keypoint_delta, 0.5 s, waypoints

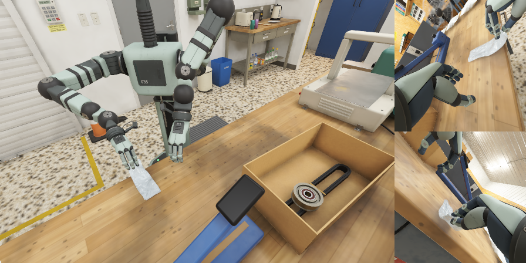R -243 477 426, 29 87 -41, 51 -50 -70, 0, tips 12 30 105, 20 39 105, 4 40 106, -11 39 102. L -89 448 449, 1 100 -1, 22 0 98, 50, tips 13 -8 105, 17 -70 105, 4 -71 105, -10 -71 102. Camera 522, -3 62 78, 100 5 0

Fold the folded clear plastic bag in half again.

R544477438454522567456535563t503518494i497492497m500494497r500500500 L500500500499500496501500504t500500500i500499500m500500500r500500500
